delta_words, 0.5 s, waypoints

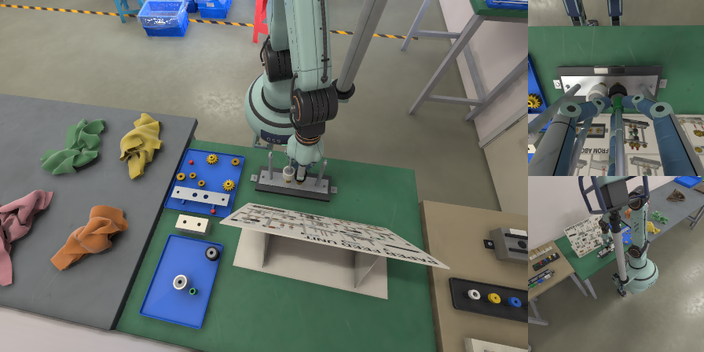R 90 612 357, 0 100 0, 76 0 -65, 20, tips 0 -17 146, 16 9 147, -16 9 146. Base. Camera 1484, -2 88 48, 100 3 0

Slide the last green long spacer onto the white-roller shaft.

R up 24 open 4t500498500i501501500m499500500 B500500500
